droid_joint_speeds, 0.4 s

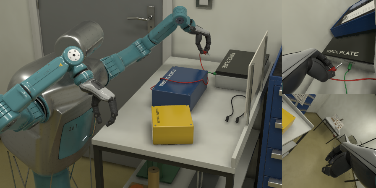R joints 156 53 -84 122 93 -98 61, 498 -217 203, 9 -13 -99, 99 8 8, 22, tips 15 28 124, 21 65 125, 4 65 125. L joints 147 100 -81 98 55 -104 49, 417 674 139, 15 2 -99, -39 -92 -7, 8, tips 15 -34 124, 21 -57 125, 4 -59 125. Torso joints 68. Base. Camera 1321 -1256 929, -50 75 -43, 84 54 -2

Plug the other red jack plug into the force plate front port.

[0.00, 0.00, 0.00, 0.00, 0.00, 0.00, 0.00, 0.78, 0.000, 0.000, 0.000, 0.000, 0.000, 0.000, 0.000, 0.000, 0.000, -0.16, 0.09, -0.04, -0.36, -0.24, 0.14, 0.15, 1.00, 0.002, -0.001, 0.003, 0.000, 0.000, 0.000, 0.000, 0.000, 0.000, 0.000, 0.000, 0.000, 0.000]
